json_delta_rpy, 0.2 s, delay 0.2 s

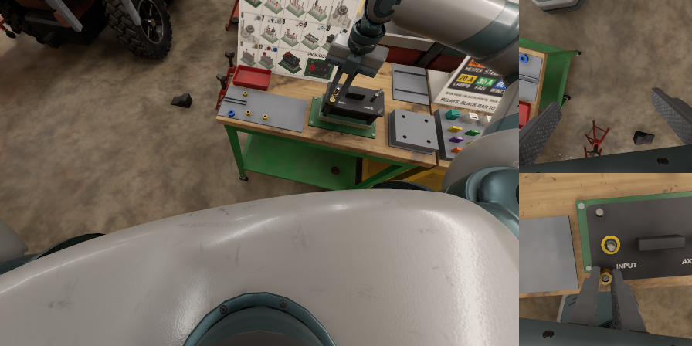R 486 -319 113, 0 0 -100, -60 -80 0, 16. L 657 267 294, 0 0 -100, 0 100 0, 128. Head -10 69. Camera 110 -11 550, 35 -6 -93, -17 -98 0

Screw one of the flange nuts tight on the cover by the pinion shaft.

{"right": {"rotation": {"roll": 0.0, "pitch": 0.0, "yaw": -7.9}, "grip": 0.00}}
